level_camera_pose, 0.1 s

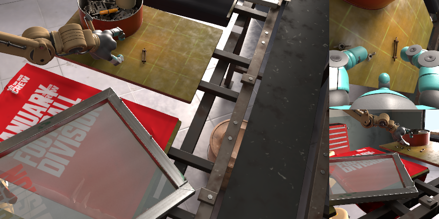R -120 927 924, 50 67 54, 87 -37 -34, 59, tips 0 -41 119, 35 20 119, -34 20 119. Camera 1001, 5 81 58, 100 -6 0
R470732481550567554587463466059t500500500i500500500m500500500

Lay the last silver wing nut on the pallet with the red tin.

R466722479550567555586463466063t500499500i502501500m498501501
